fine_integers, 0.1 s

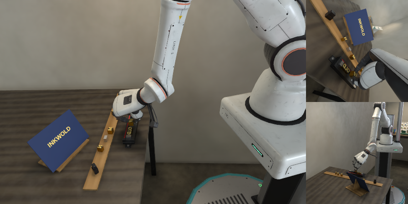R 483 -313 63, -14 -49 -86, 95 -30 2, 6, tips 21 46 176, 23 83 178, 9 64 89, -14 60 80, -31 59 72. Camera 541 451 663, -18 -81 -56, -97 25 -5
48316,-31345,6256,22233,16131,-5893,622,2137,4583,17644,2300,8254,17802,934,6416,8918,-1410,6039,7982,-3110,5923,7237

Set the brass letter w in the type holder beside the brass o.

48475,-31334,5988,22182,16067,-5892,0,2310,6058,17238,2443,6941,17407,929,6413,8899,-1420,5998,8030,-3020,5871,7279
